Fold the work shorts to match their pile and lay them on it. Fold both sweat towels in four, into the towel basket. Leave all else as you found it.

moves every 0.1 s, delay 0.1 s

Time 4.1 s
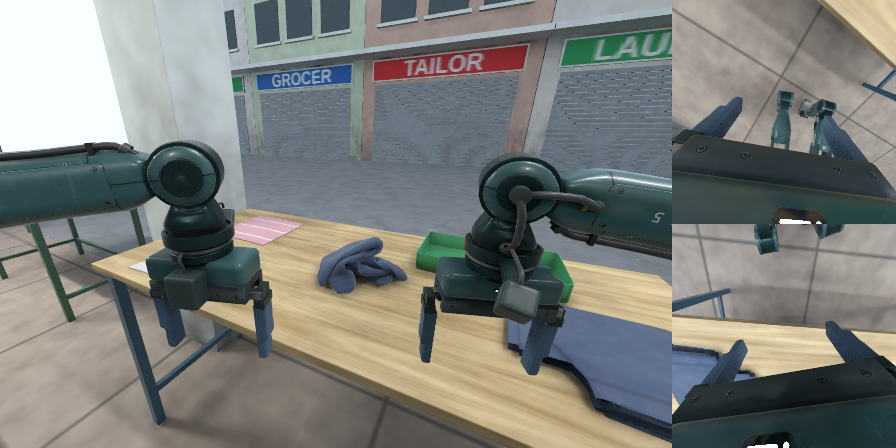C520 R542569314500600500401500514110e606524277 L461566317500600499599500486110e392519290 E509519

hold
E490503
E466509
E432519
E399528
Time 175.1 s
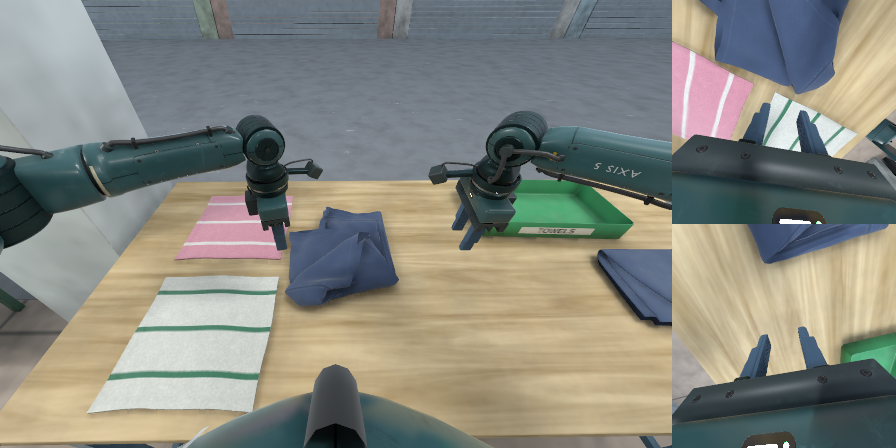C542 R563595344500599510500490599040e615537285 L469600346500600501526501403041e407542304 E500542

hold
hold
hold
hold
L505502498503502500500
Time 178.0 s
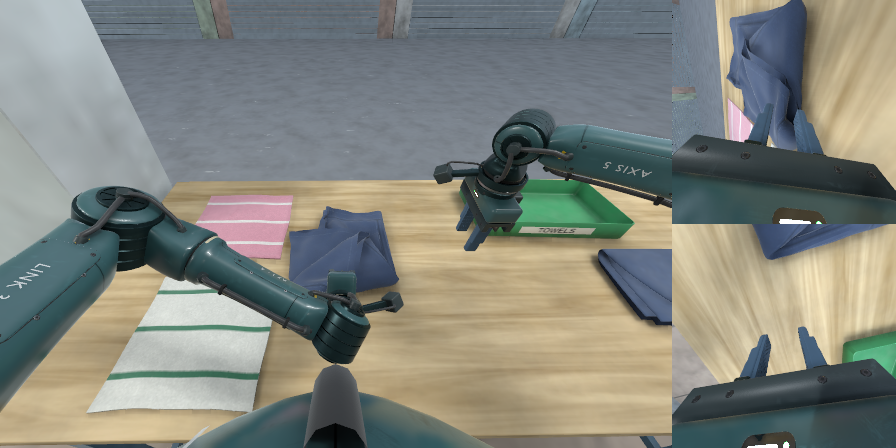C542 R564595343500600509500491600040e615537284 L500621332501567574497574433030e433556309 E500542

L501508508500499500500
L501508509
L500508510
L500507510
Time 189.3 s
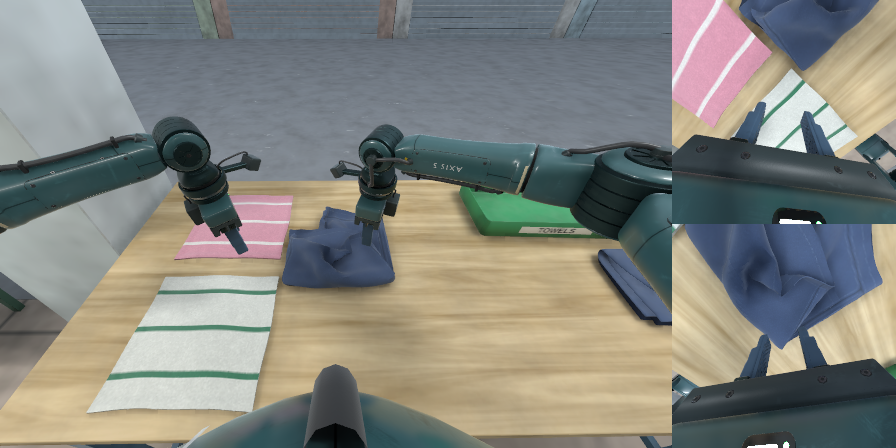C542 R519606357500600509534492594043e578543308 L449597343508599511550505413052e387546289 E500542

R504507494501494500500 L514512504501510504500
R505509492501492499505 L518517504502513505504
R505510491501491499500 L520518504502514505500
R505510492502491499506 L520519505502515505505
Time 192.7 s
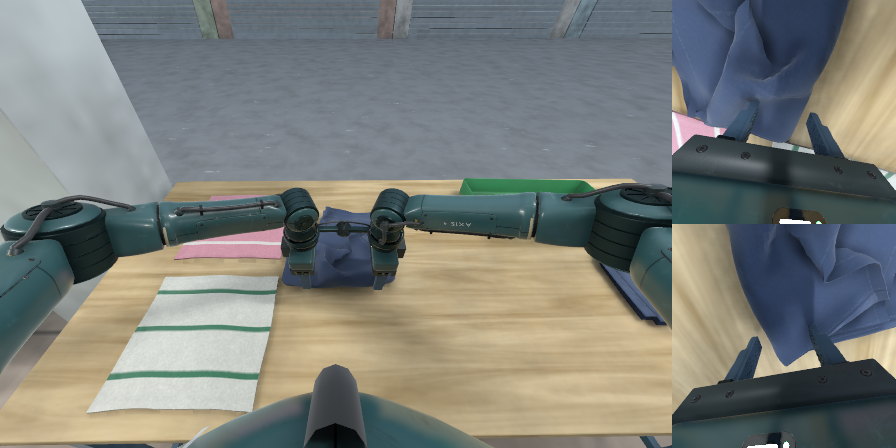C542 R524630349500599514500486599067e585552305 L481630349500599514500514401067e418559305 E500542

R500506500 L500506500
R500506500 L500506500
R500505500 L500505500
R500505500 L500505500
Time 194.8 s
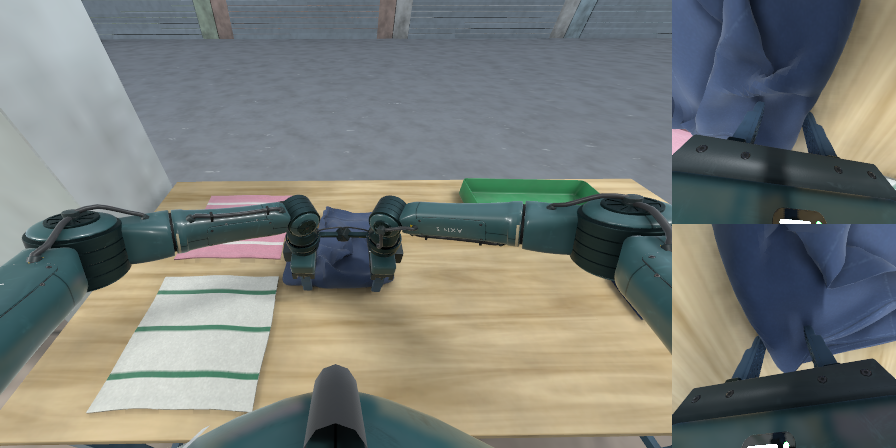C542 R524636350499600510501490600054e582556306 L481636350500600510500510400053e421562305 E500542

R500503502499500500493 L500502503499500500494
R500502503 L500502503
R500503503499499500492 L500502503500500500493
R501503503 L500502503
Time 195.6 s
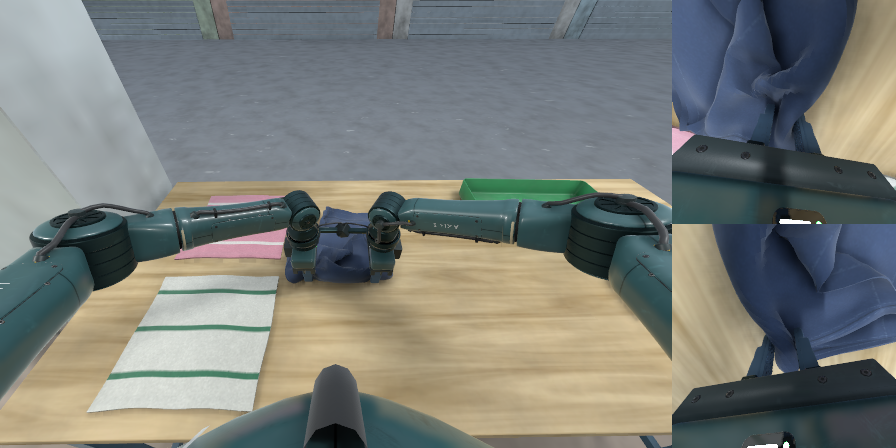C542 R523636353499600509500491600028e581556306 L481636353500600509500509400027e422562306 E500542

R502504505500500499492 L499503505500500500490
R502504504 L499503505500500500490
R502504504499500500492 L498504505500500500492
R502504504 L498504504
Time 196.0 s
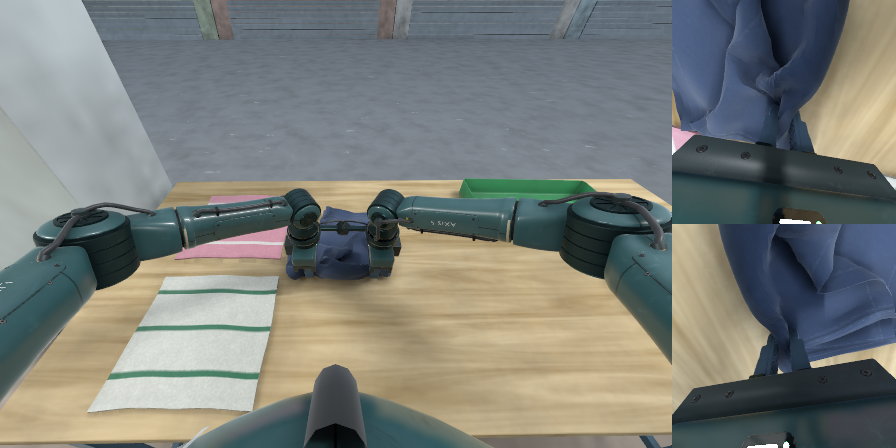C542 R523635355499600510500490600016e580556307 L481635354500600509500509400015e423562306 E500542

R502504503500501499494 L498504503500499501494
R502504502500501499494 L498504502500499501494
R502504501500500499494 L498504502500500501494
hold
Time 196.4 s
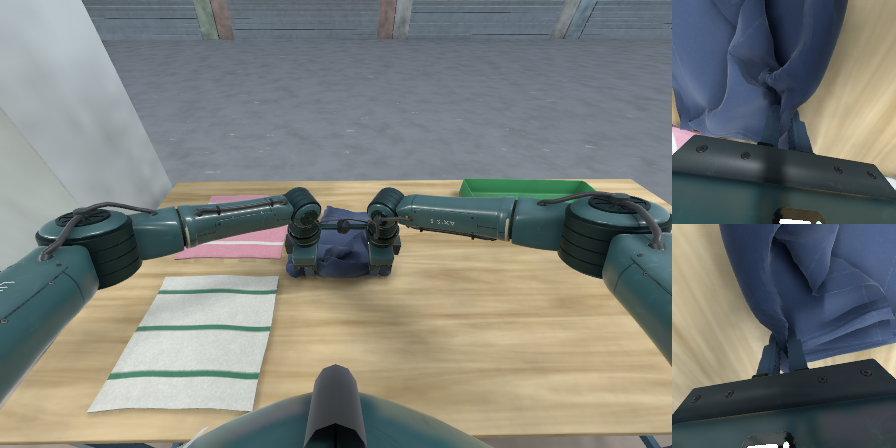C542 R523635356499600509500491600011e580556307 L481635355500600509500509400012e424562307 E500542

L498504502
hold
hold
R502499502499500499500 L498498502
R503492503 L498492503
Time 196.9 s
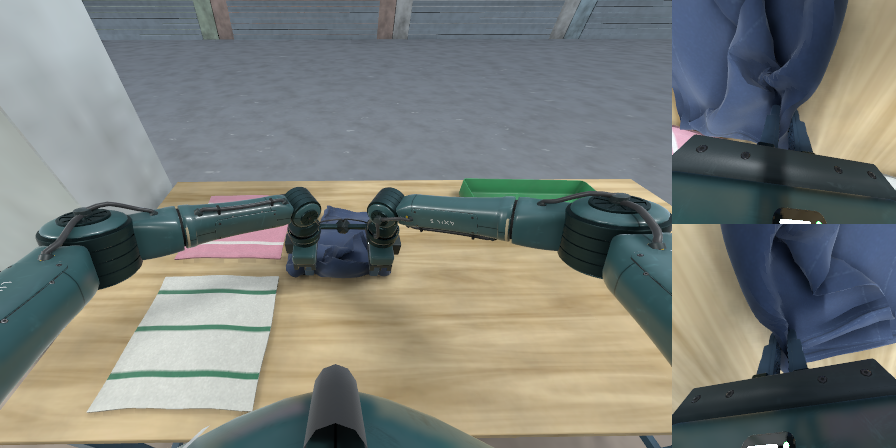C542 R523635356499600509500491600011e580556307 L481635355500600509500509400012e424562307 E500542

R503483504 L498484505
R503476504500500498500 L498476505500499500494
R502473504 L499471505500499500495
R501472504 L499472504500500501495
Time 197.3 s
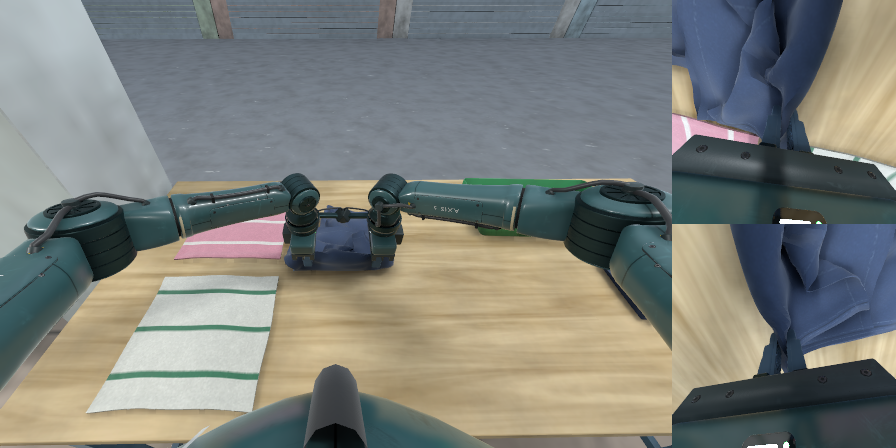C542 R524627357500600509500491600009e580553307 L480627357500600509500509400008e423559307 E500542

R501473504 L499473504500500501495
R501472503 L499472503e497483502
R501472503501500499500 L499472503501500500500
R501472503 L499472503
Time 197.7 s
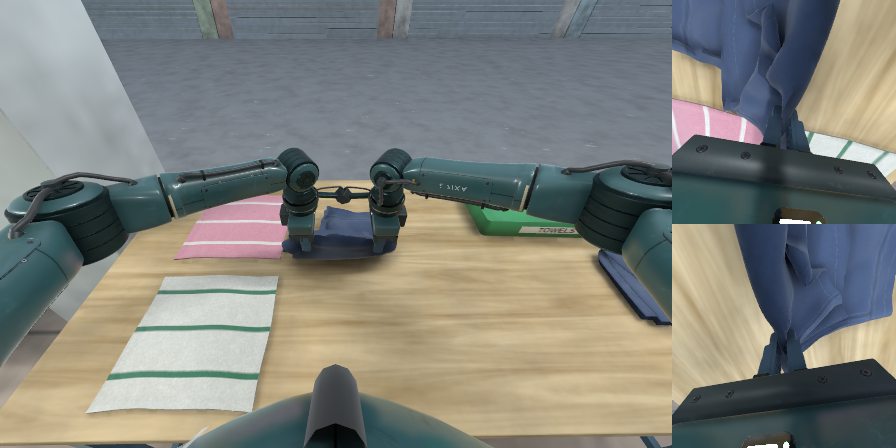C542 R524615358500600509500491600009e581547307 L480615358500600509500509400008e422553308 E500542

R501473503501500500500 L499472503501500500500
R501473503501500500500 L499471503
R501472503 L499472503501500500500
R501471503501500499500 L499472503502500500500
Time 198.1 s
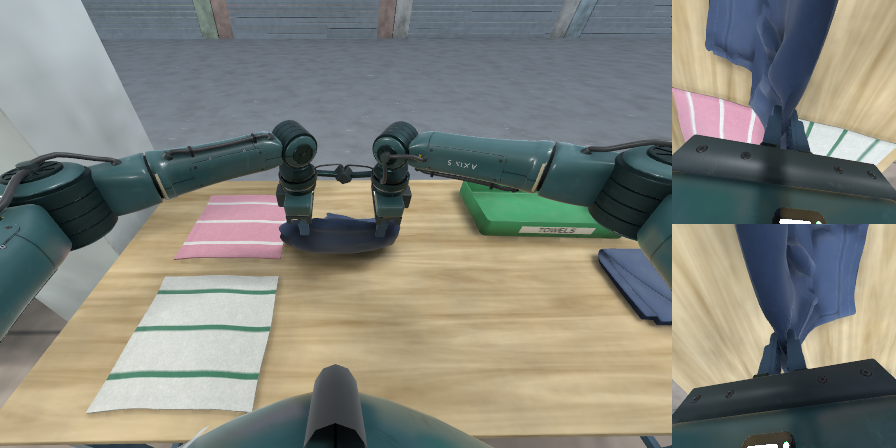C542 R524604359500599511500489599009e582542307 L480603359500599511500511401008e421547308 E500542

R501472503502500499500 L498472503
R501473502 L498472502501499501500
R501473500e500494500 L499473500501499501500e500483500
R501473499501500499500e501484498 L499473498
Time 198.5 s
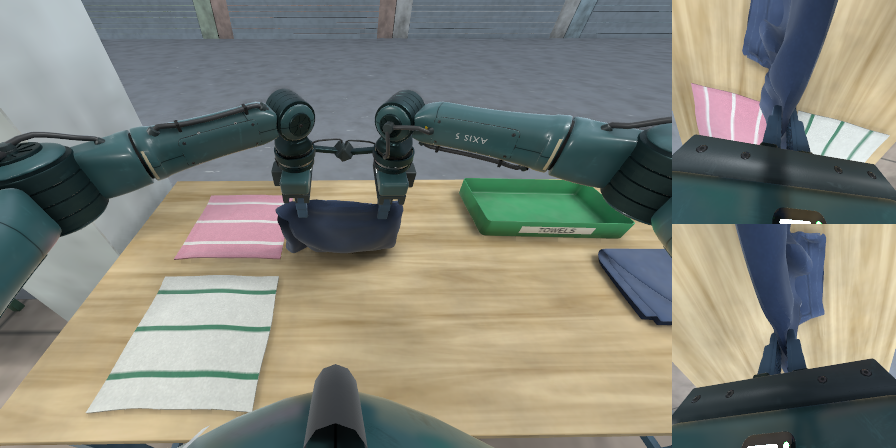C542 R524592361500599513500487599009e582536307 L480592360500599513501513401008e421542308 E500542

R501474496 L498473496502500500500
R501473493502501500500 L498473492
R502474490 L499473490501500501500
R502474489502500499500 L499474490501500501500
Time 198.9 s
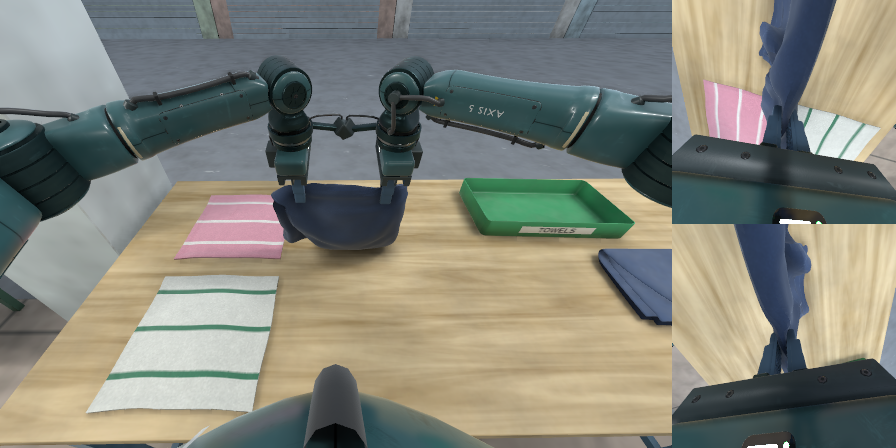C542 R524581358500599515500485599009e584530306 L480580358500599515501515401008e419536308 E500542

R502476488 L499476488
R501478486501500499500 L498478486501500500500
R501483482 L498483483e492488496
R502487479 L499487479
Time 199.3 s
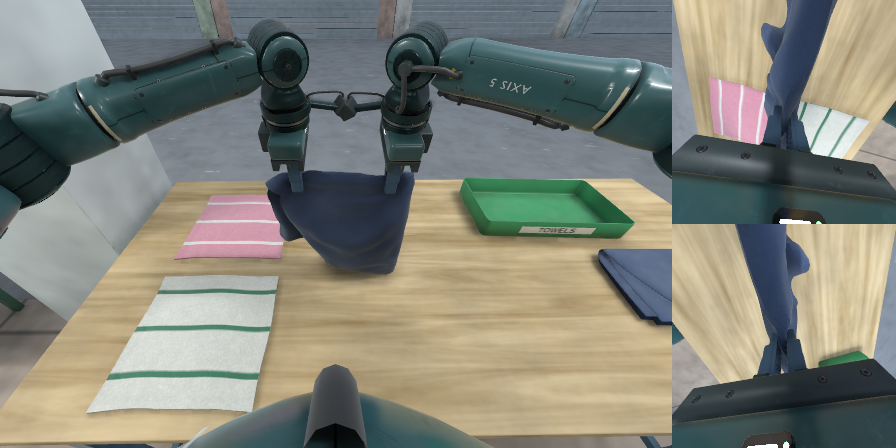C542 R524571353500599517500483599009e586525304 L480571353500599517500517401008e417531307 E500542

R502491475 L499491475
R502494473 L498494473
R501495472 L498495472
R501495473 L499495473
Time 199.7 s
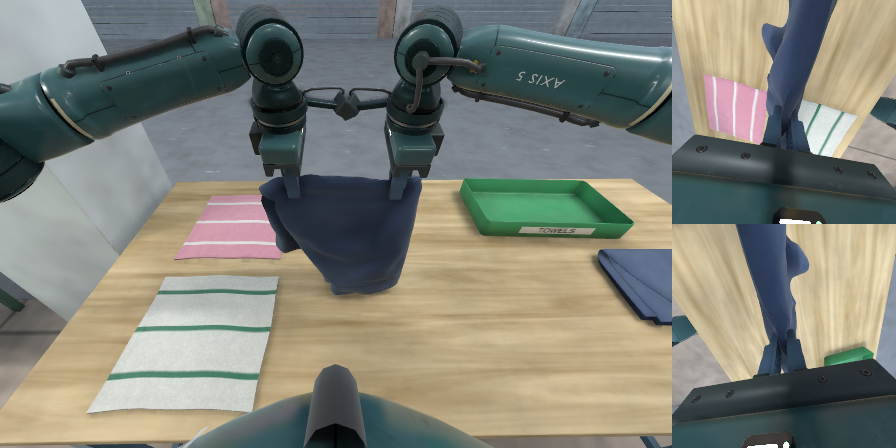C542 R524567343500599517500483599009e590523301 L480567342500599517500517401008e413529305 E500542

R502496477 L499496478
R502498483 L499497484
R501499491 L499498491
hold
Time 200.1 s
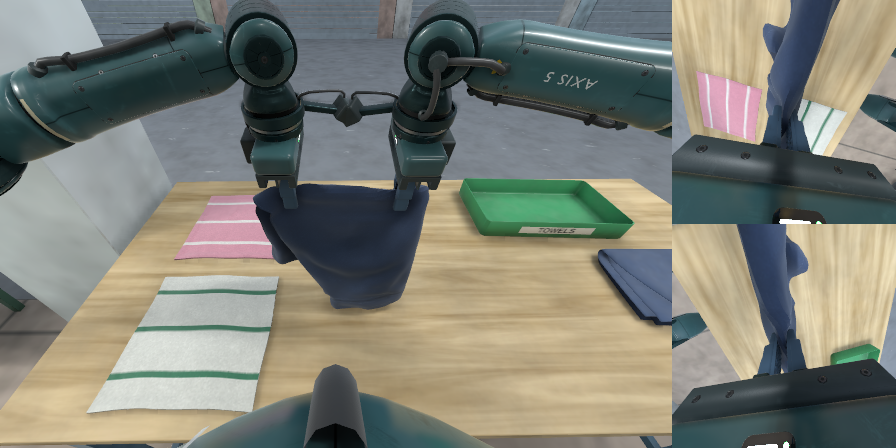C542 R524566334500599517499483599009e593522300 L480566334500599517500517401008e411528304 E500542

hold
hold
hold
hold
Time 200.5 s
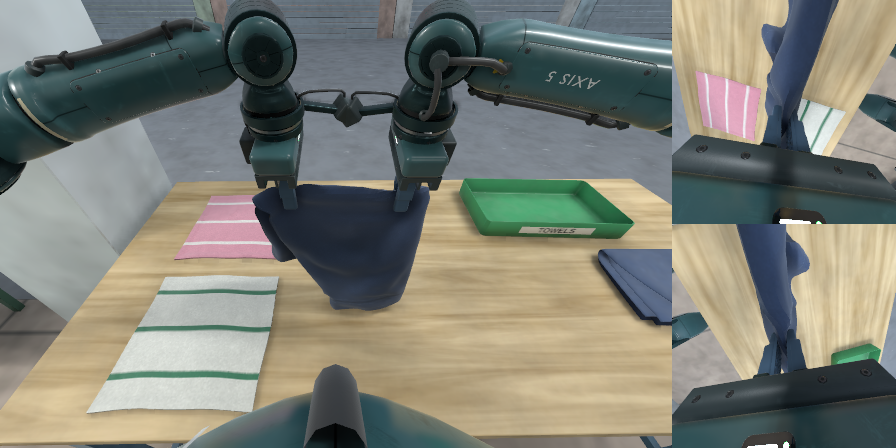C542 R524566334500599517500483599009e594522299 L480566334500599517500517401008e410528304 E500542

hold
hold
hold
hold
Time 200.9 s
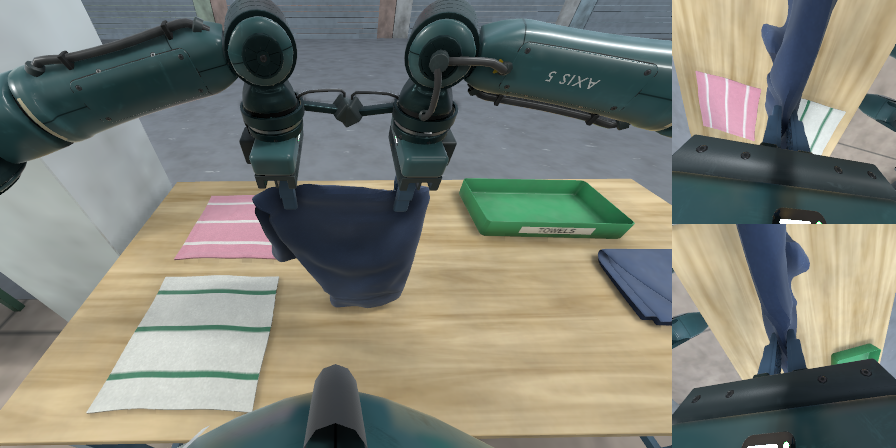C542 R524566334500599517500483599009e594522299 L480566334500599517500517401008e411528304 E500542

hold
hold
hold
hold
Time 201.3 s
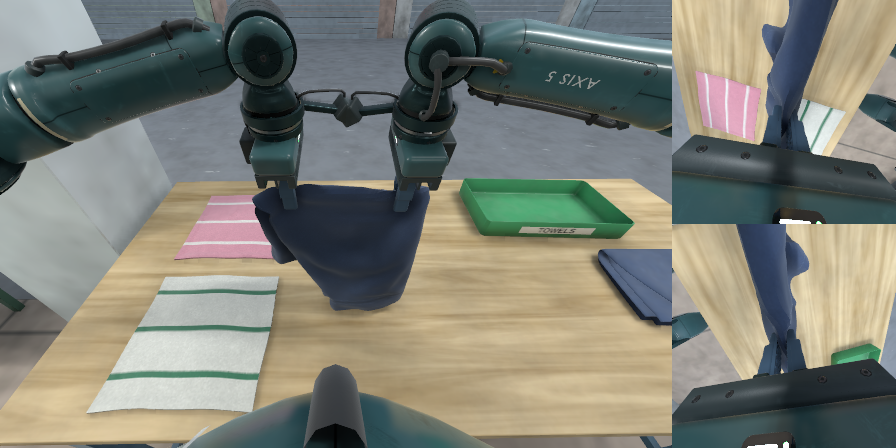C542 R524566334500599517500483599009e594522299 L480566334500599517500517401008e411528304 E500542

hold
hold
hold
hold
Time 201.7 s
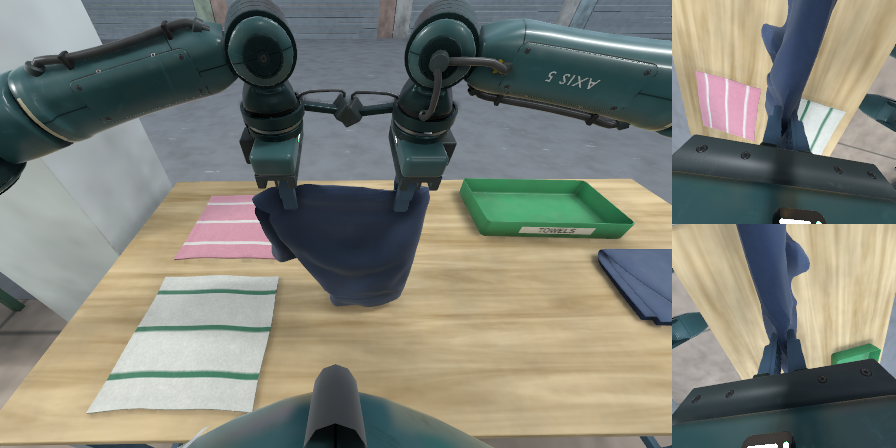C542 R524566334500599517500483599009e594522299 L480566334500599517500517401008e411528304 E500542

hold
hold
hold
hold
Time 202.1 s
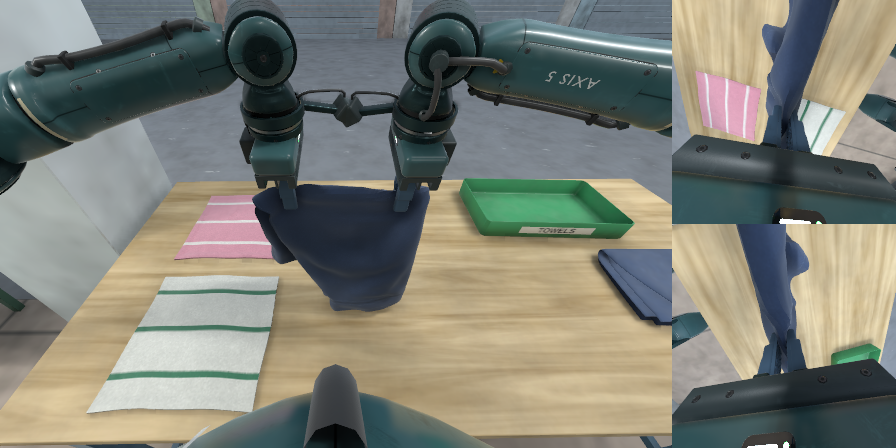C542 R524566334500599517500483599009e594522299 L480566334500599517500517401008e411528304 E500542

hold
hold
hold
hold
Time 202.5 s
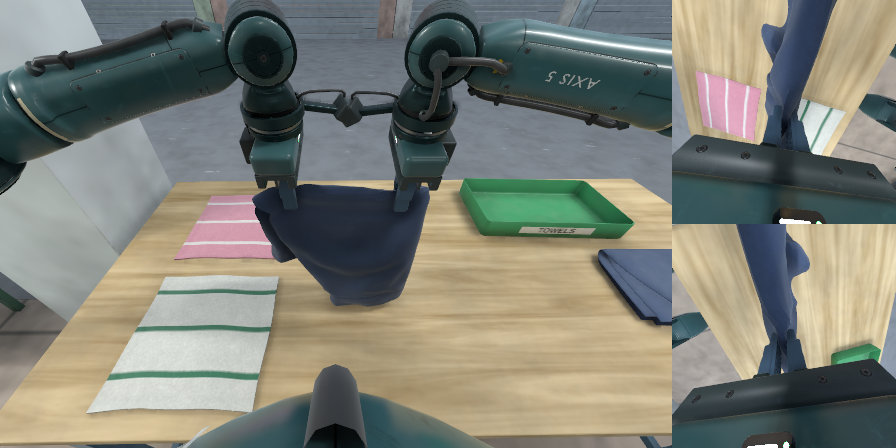C542 R524566334500599517500483599009e594522299 L480566334500599517500517401008e411528304 E500542

hold
hold
hold
hold
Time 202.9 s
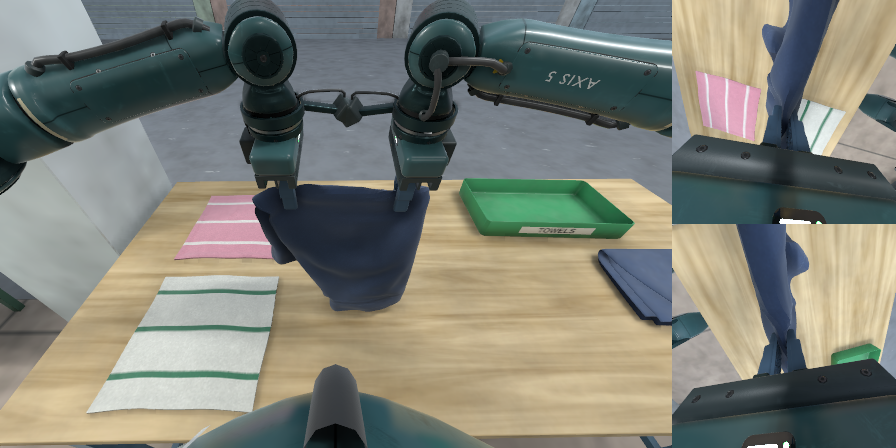C542 R524566334500599517500483599009e594522299 L480566334500599517500517401008e411528304 E500542

hold
hold
hold
hold
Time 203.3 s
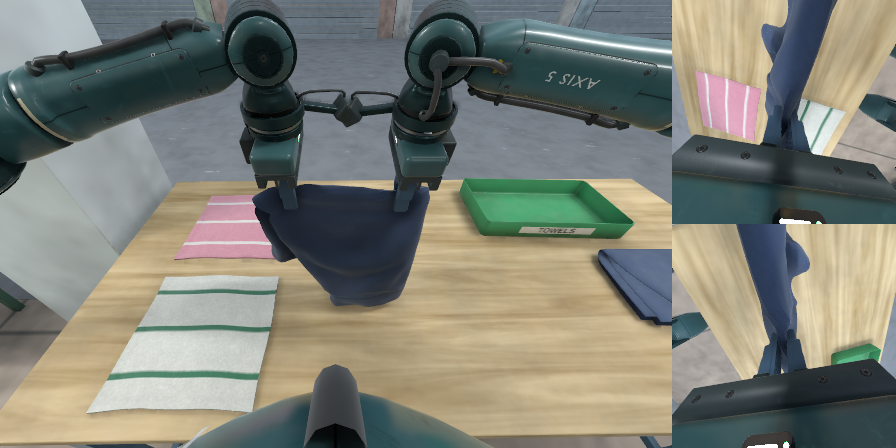C542 R524566334500599517500483599009e594522299 L480566334500599517500517401008e411528304 E500542

hold
hold
hold
hold
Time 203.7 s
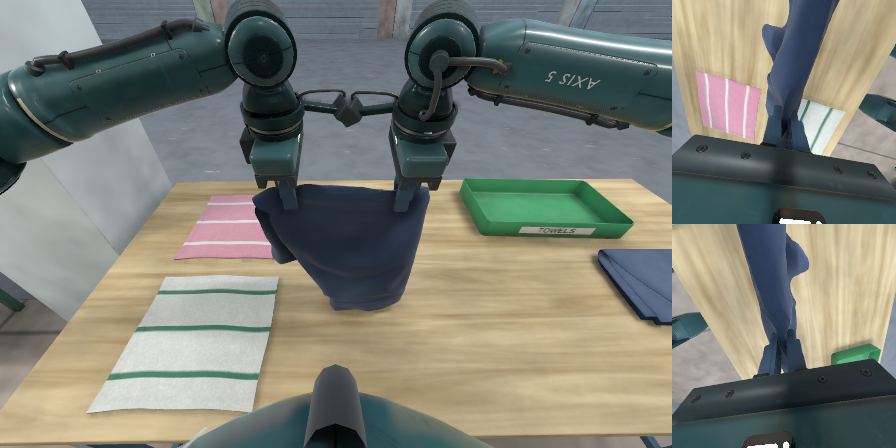C542 R524566334500599517500483599009e594522299 L480566334500599517500517401008e411528304 E500542

hold
hold
hold
hold
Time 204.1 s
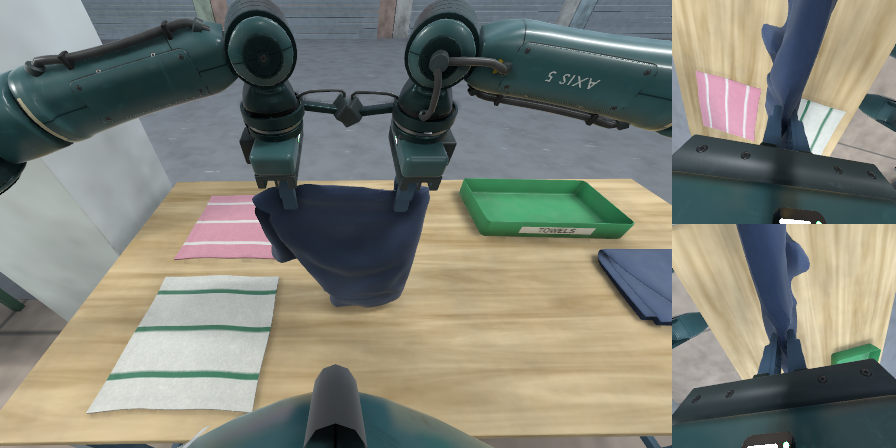C542 R524566334500599517500483599009e594522299 L480566334500599517500517401008e411528304 E500542

R501498497 L499498496501500501500
R501495493501500500500 L499496492
R501492488502500500500 L499492488502500500500
R501490484 L500490485
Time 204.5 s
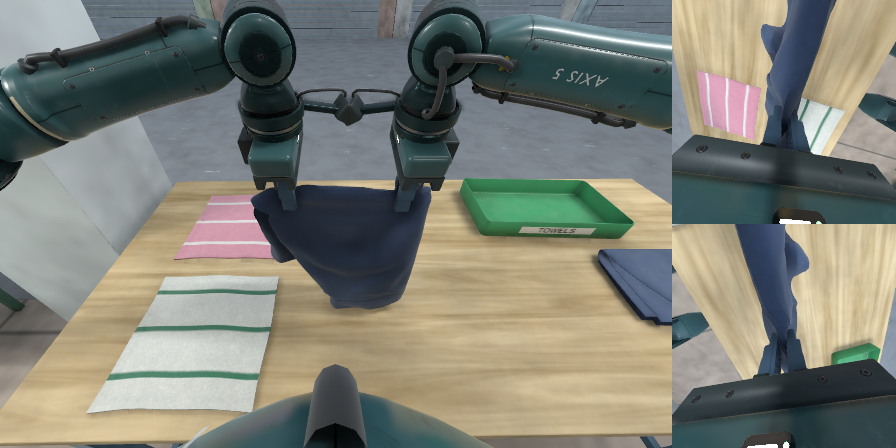C542 R524564332500598518500482598009e594521299 L480564332500598518500518402008e410528304 E500542

R500489482502501499500 L500489483501500500500
R500489483 L500490484502500501500
R500491486501500499500 L500491487e498487496
R500494490501500500500 L500494490e498487496
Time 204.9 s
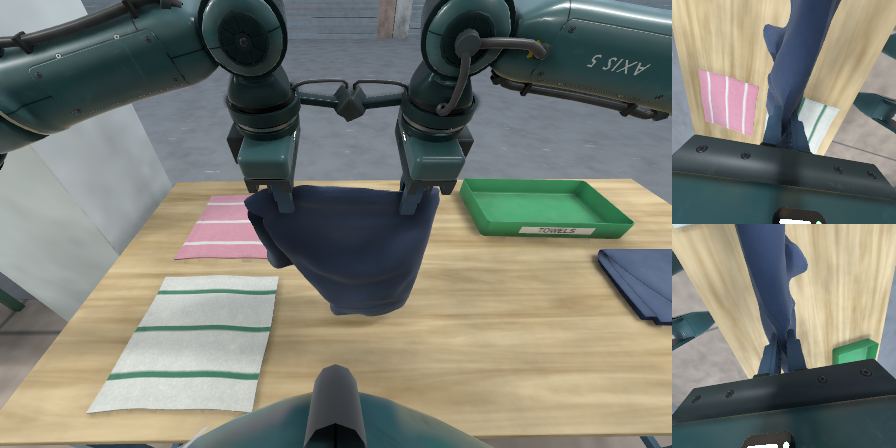C542 R524560325500598520500480598009e595518297 L480560325500598521500521402008e409525303 E500542

R500497495 L500497494500499500500e498492497
L500499498
hold
hold
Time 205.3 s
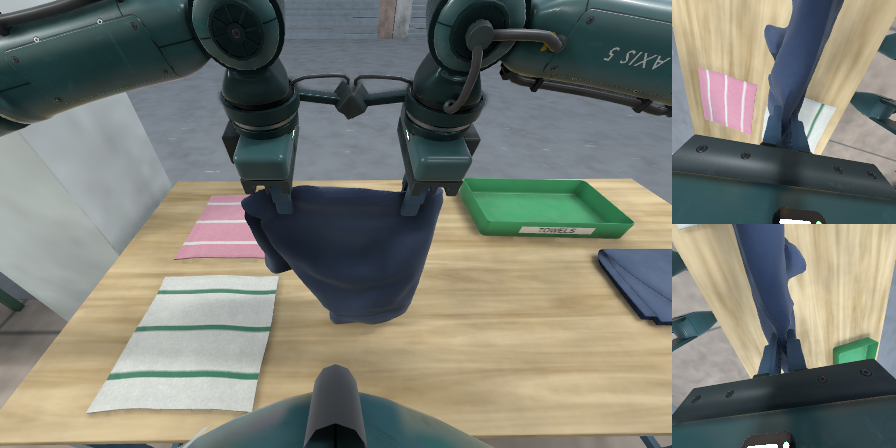C542 R524558323500598521500479598009e596517297 L480559323499598521501521402008e409521302 E500542

hold
hold
B500498500
B500497500
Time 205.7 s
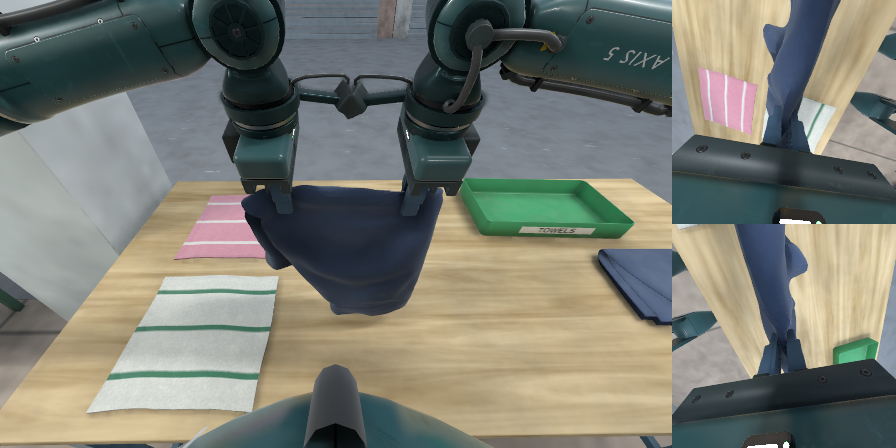C542 R524558323500598521500479598009e596517297 L480559323499598521501521402008e409521302 E500542

B500495500
B500493500
B500491500
B500489500
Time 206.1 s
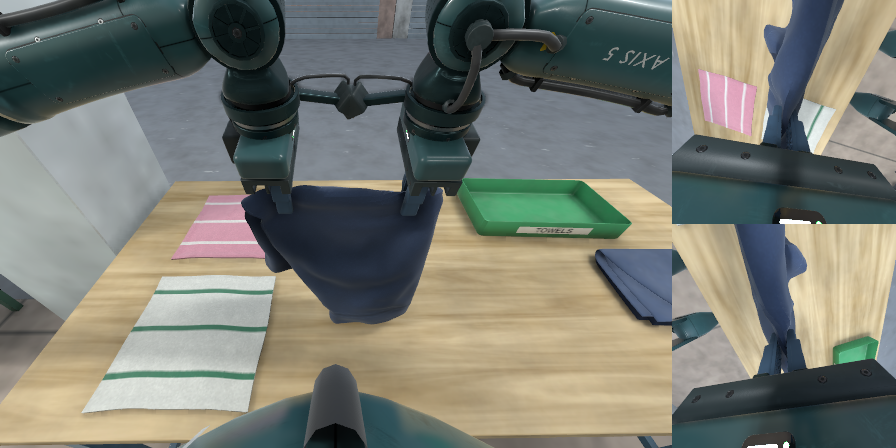C542 R524558323500598521500479598009e596517297 L480559323500598521501521402008e409521302 E500542

B500487500
B500486500
B499485500
B499483500
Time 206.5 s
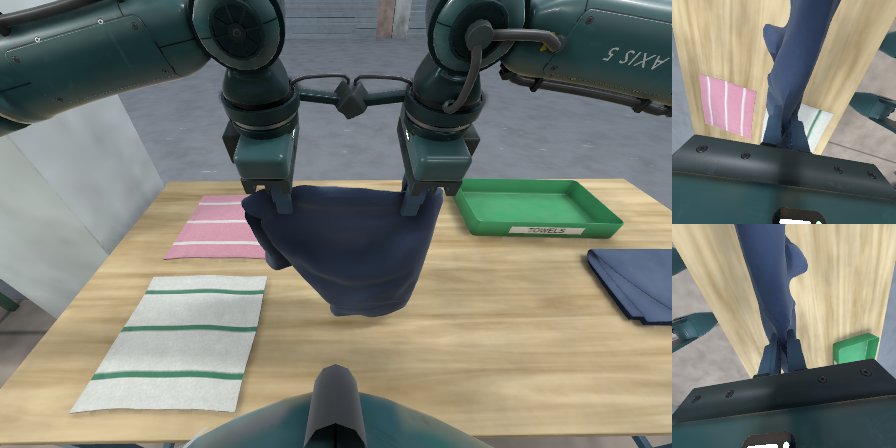C542 R524559323500598521500479598009e595517297 L480559323499598521501521402008e408521302 E500542

B500481500
B500479499
B500477499
B499476500
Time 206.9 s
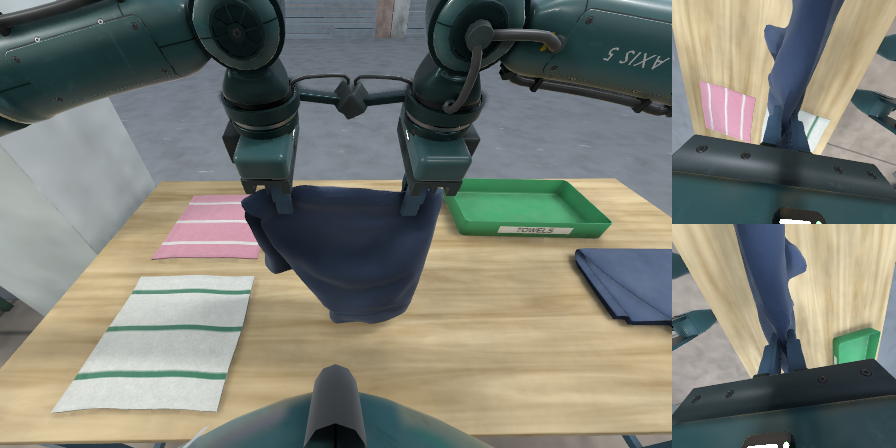C542 R524559323500598521500479598009e595517297 L480559323500598521501521402008e408521301 E500542

R501499499 B499475500
B500473500
B500472500
B500470500
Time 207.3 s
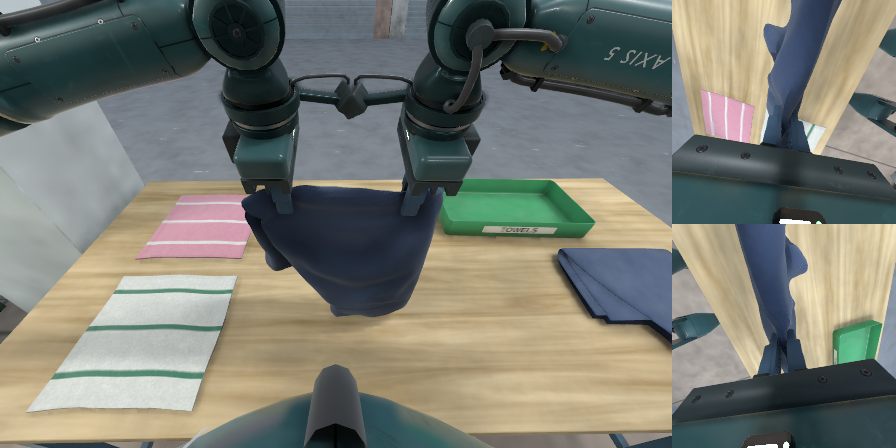C542 R524558323500598521500479598009e595517297 L480559323500598521501521402008e407521302 E500542

B499469499
B499468499
B499467500
B500466500
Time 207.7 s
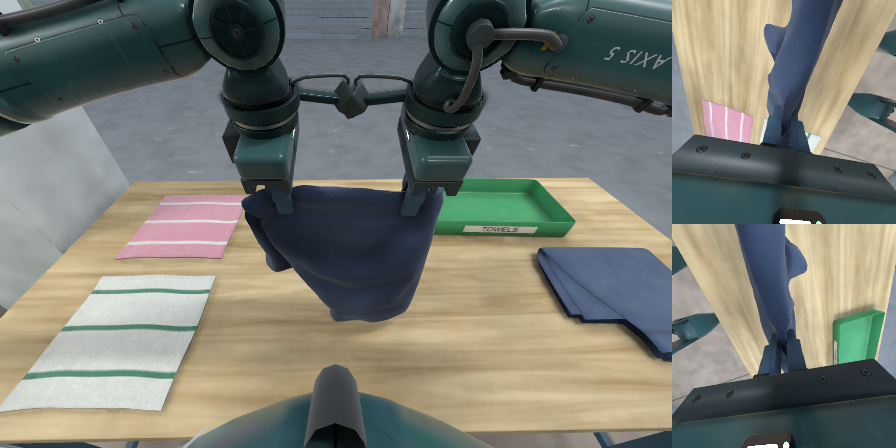C542 R524558323500598521500479598009e594517297 L480559323499598521501521402008e407521302 E500542

B500465500
B500464500
B499463500
B499462499
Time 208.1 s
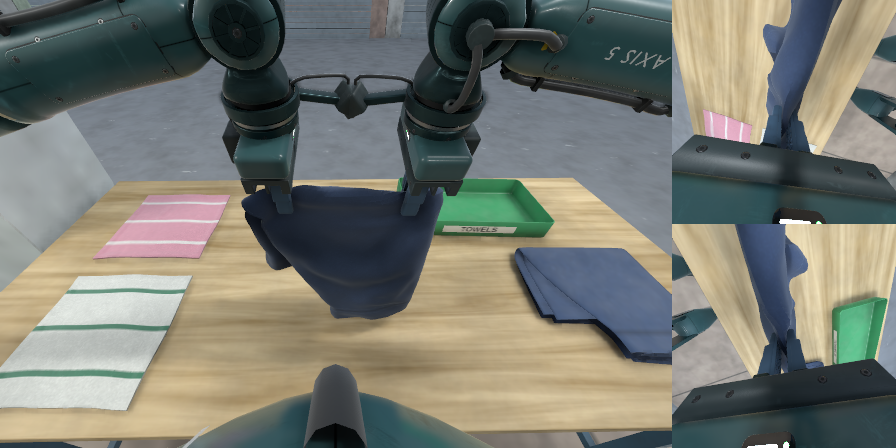C542 R524558323500598521500479598009e594517297 L480559323499598521501521402008e407521302 E500542

B499461499
B500461500
B500459500
B499459500
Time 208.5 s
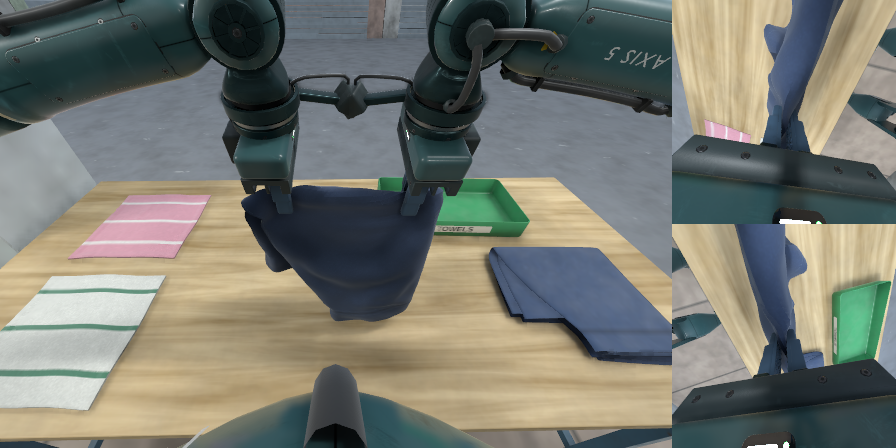C542 R524558323500598521500479598009e594517297 L480559323499598521501521402008e407521302 E500542

B499459499
B499459500
B499458500
B499457500
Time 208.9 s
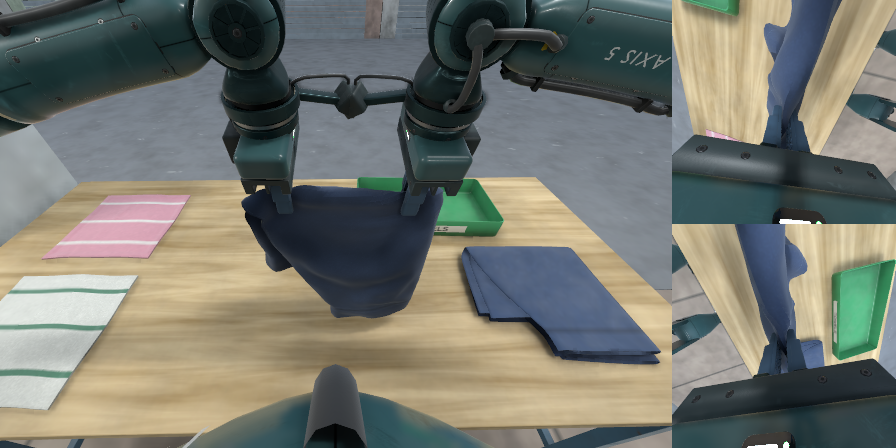C542 R524558323500598521500479598009e594517297 L480559323499598521501521402008e407521302 E500542

B500458499
B500458499
B499457500
B499457500
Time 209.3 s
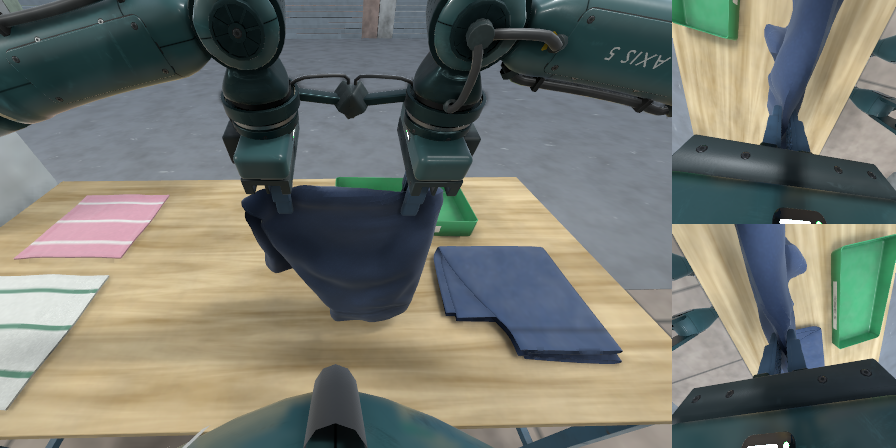C542 R524558323500598521500479598009e594517296 L480559323500598521501521402008e407521301 E500542

B499458500
B500458499
B500459499
B499459500
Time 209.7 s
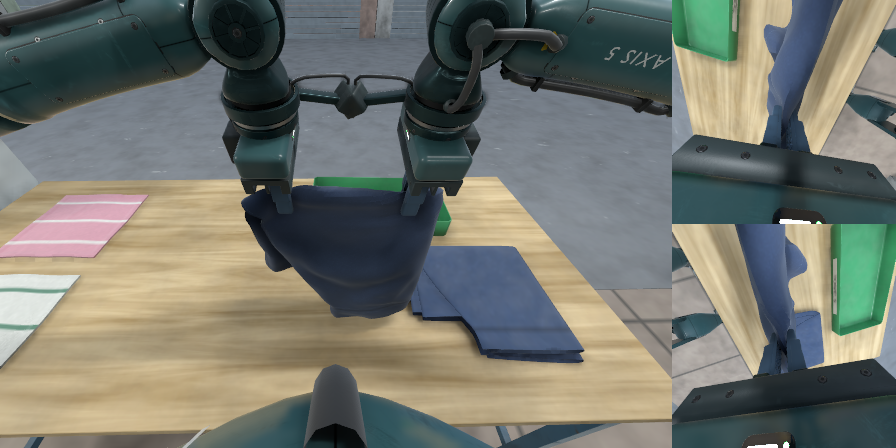C542 R524558323500598521500479598009e594517297 L480559323500598521501521402008e407521301 E500542

B499459500
B499460500
B500461499
B500462500
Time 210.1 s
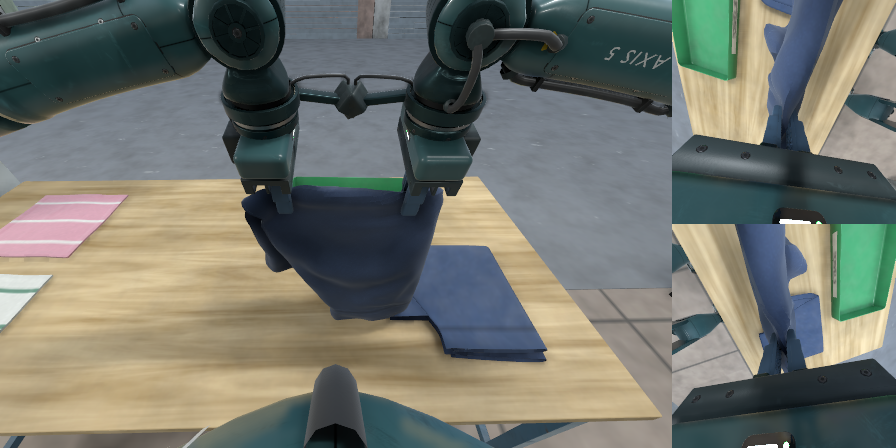C542 R524558323500598521500479598009e594517297 L480559323499598521501521402008e407521302 E500542

B499462500
B499462500
B499463499
B500465499
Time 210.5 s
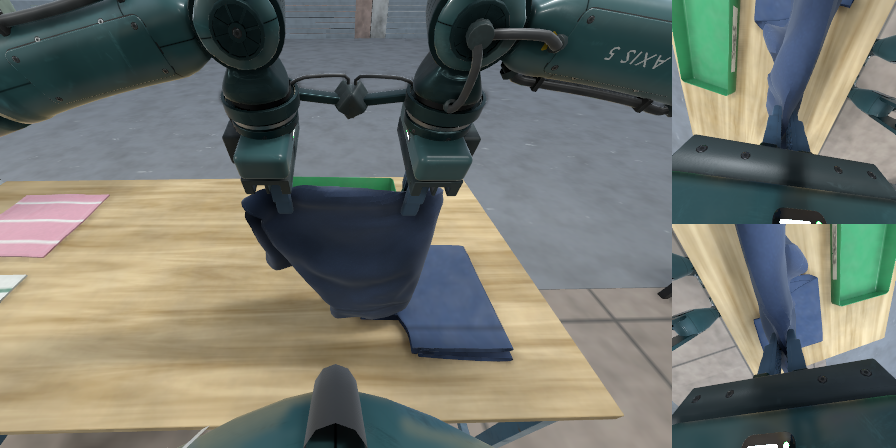C542 R524558323500598521500479598009e594517297 L480559323499598521501521402008e407521302 E500542

B500466500
B500467500
B499468500
B499469500
